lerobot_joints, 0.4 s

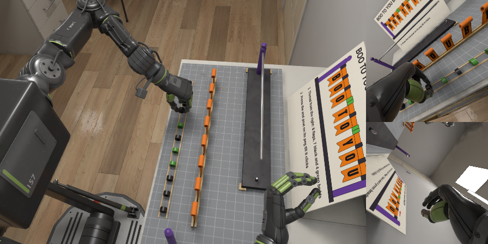R joints 71 9 -44 34 -31 54 5, 734 8 238, 83 55 12, -56 79 27, 6, tips 15 36 124, 21 58 125, 4 58 125, -13 58 122, -28 60 109. L joints 39 88 -45 134 54 -62 55, 392 325 50, 0 0 -100, -100 -1 0, 6, tips 15 -31 125, 16 -59 126, 6 -44 67, -10 -40 59, -21 -40 53. Torso joints 380. Base. Camera 561 -283 844, -16 57 -81, 98 17 -7
{"right_j1.pos": 71.2, "right_j2.pos": 8.5, "right_j3.pos": -44.5, "right_j4.pos": 34.3, "right_j5.pos": -31.4, "right_j6.pos": 54.5, "right_j7.pos": 4.8, "right_grip.pos": 7, "right_thumb_x.pos": 15.2, "right_thumb_y.pos": 36.4, "right_thumb_z.pos": 124.5, "right_index_x.pos": 21.0, "right_index_y.pos": 57.5, "right_index_z.pos": 125.2, "right_middle_x.pos": 4.0, "right_middle_y.pos": 57.7, "right_middle_z.pos": 124.8, "right_ring_x.pos": -12.5, "right_ring_y.pos": 58.3, "right_ring_z.pos": 122.0, "right_little_x.pos": -27.5, "right_little_y.pos": 60.3, "right_little_z.pos": 109.3, "left_j1.pos": 38.7, "left_j2.pos": 87.6, "left_j3.pos": -45.4, "left_j4.pos": 134.4, "left_j5.pos": 54.3, "left_j6.pos": -62.4, "left_j7.pos": 54.8, "left_grip.pos": 6, "left_thumb_x.pos": 15.1, "left_thumb_y.pos": -30.7, "left_thumb_z.pos": 124.7, "left_index_x.pos": 16.2, "left_index_y.pos": -59.5, "left_index_z.pos": 125.5, "left_middle_x.pos": 6.3, "left_middle_y.pos": -44.0, "left_middle_z.pos": 66.7, "left_ring_x.pos": -9.6, "left_ring_y.pos": -40.2, "left_ring_z.pos": 58.6, "left_little_x.pos": -21.1, "left_little_y.pos": -39.7, "left_little_z.pos": 53.4, "t1.pos": 380.0, "forward.pos": 0.0, "left.pos": 0.0, "turn_left.pos": 0.0}

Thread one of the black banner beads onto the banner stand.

{"right_j1.pos": 71.3, "right_j2.pos": 8.4, "right_j3.pos": -44.5, "right_j4.pos": 33.9, "right_j5.pos": -31.4, "right_j6.pos": 54.6, "right_j7.pos": 4.7, "right_grip.pos": 7, "right_thumb_x.pos": 15.2, "right_thumb_y.pos": 36.4, "right_thumb_z.pos": 124.5, "right_index_x.pos": 21.0, "right_index_y.pos": 57.0, "right_index_z.pos": 125.7, "right_middle_x.pos": 4.1, "right_middle_y.pos": 57.8, "right_middle_z.pos": 124.8, "right_ring_x.pos": -12.5, "right_ring_y.pos": 58.2, "right_ring_z.pos": 122.0, "right_little_x.pos": -27.5, "right_little_y.pos": 60.3, "right_little_z.pos": 109.3, "left_j1.pos": 46.1, "left_j2.pos": 84.1, "left_j3.pos": -38.8, "left_j4.pos": 134.1, "left_j5.pos": 64.1, "left_j6.pos": -73.7, "left_j7.pos": 50.7, "left_grip.pos": 0, "left_thumb_x.pos": 16.2, "left_thumb_y.pos": -40.1, "left_thumb_z.pos": 122.4, "left_index_x.pos": 17.6, "left_index_y.pos": -50.1, "left_index_z.pos": 122.7, "left_middle_x.pos": 6.4, "left_middle_y.pos": -45.0, "left_middle_z.pos": 63.2, "left_ring_x.pos": -9.7, "left_ring_y.pos": -41.0, "left_ring_z.pos": 57.3, "left_little_x.pos": -21.1, "left_little_y.pos": -40.7, "left_little_z.pos": 51.4, "t1.pos": 380.0, "forward.pos": 0.0, "left.pos": 0.0, "turn_left.pos": 0.0}
